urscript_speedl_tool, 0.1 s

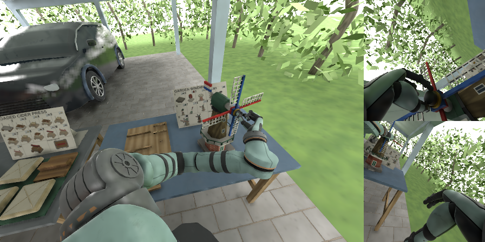R 500 426 -224, -8 91 40, 41 -34 85, 75, tips 13 -4 105, 18 83 105, 4 83 105. L 208 313 385, -39 1 92, -89 26 -38, 4, tips -1 -27 104, 25 -50 106, 6 -37 58. Base. Head 48 36. Camera 667, -6 65 76, 100 9 0

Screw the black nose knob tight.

speedl(in_tool([0.000, 0.000, 0.000, 0.00, 0.00, 0.00]), a=5) # right
rq_move(17) # right
set_thumb([0.000, 0.000, 0.000]) # right
set_index([0.000, 0.000, 0.000]) # right
set_middle([0.000, 0.000, 0.000]) # right
speedl(in_tool([0.000, 0.000, 0.000, 0.00, 0.00, 0.00]), a=5) # left
rq_move(228) # left
set_thumb([0.014, 0.020, 0.002]) # left
set_index([-0.011, -0.021, 0.005]) # left
set_middle([0.000, 0.000, 0.000]) # left
set_base([0.000, 0.000, 0.00])
set_head([0.00, 0.00])
